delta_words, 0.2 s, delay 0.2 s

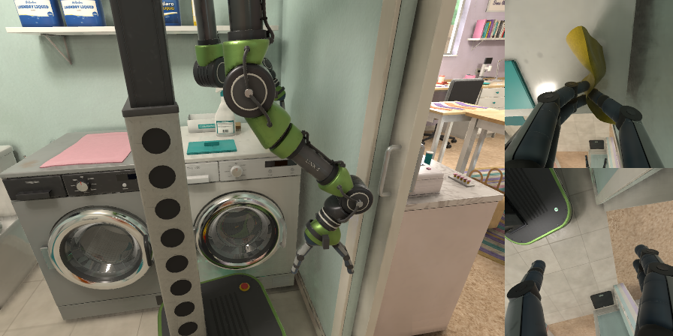R 180 551 564, 8 100 0, 100 -8 -2, 126, tips 0 -75 146, 12 74 147, -12 74 147. L 100 313 1283, -5 100 -2, 100 5 -4, 0, tips 0 7 146, 12 -7 148, -12 -6 147. Base. Camera 1282, -1 41 91, 100 2 0

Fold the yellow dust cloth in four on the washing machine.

Ri500500500m500500500 L left 21 down 19 near 3 tipaway 1 cw 4 tipright 2t500490496i500509496m500507497 B500500500
